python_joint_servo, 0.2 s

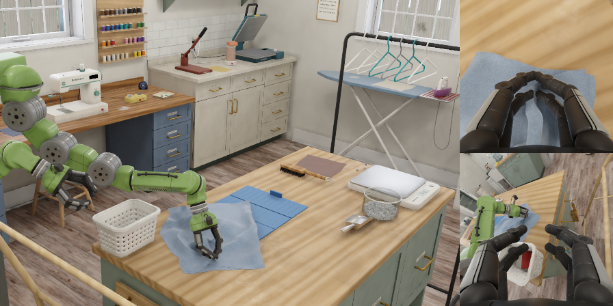R joints -51 -43 95 72 12 -80 158, 445 181 1177, 66 53 -53, 28 -83 -48, 28, tips 19 -22 146, 18 22 147, -18 22 147, -18 -22 147. L joints 32 43 15 35 43 -84 51, 693 492 940, 46 -6 -88, -45 -88 -17, 0, tips 18 3 147, 18 -6 149, -18 -9 147, -18 6 147. Torso joints 782. Camera 1706 -711 1924, -58 73 -36, 77 64 5
right.servo_j([-0.885, -0.745, 1.654, 1.263, 0.212, -1.393, 2.754])
right.gripper.move(0.028)
right.move_thumb(0.019, -0.022, 0.146)
right.move_index(0.018, 0.022, 0.147)
right.move_middle(-0.018, 0.022, 0.147)
right.move_ring(-0.018, -0.022, 0.147)
left.servo_j([0.558, 0.746, 0.266, 0.604, 0.744, -1.474, 0.882])
left.gripper.move(0.000)
left.move_thumb(0.018, 0.003, 0.147)
left.move_index(0.018, -0.006, 0.149)
left.move_middle(-0.018, -0.009, 0.147)
left.move_ring(-0.018, 0.006, 0.147)
torso.move(0.782)

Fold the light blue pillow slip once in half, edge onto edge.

left.gripper.move(0.002)
left.move_thumb(0.018, 0.018, 0.146)
left.move_index(0.018, -0.017, 0.145)
left.move_middle(-0.018, -0.017, 0.145)
left.move_ring(-0.018, 0.017, 0.145)
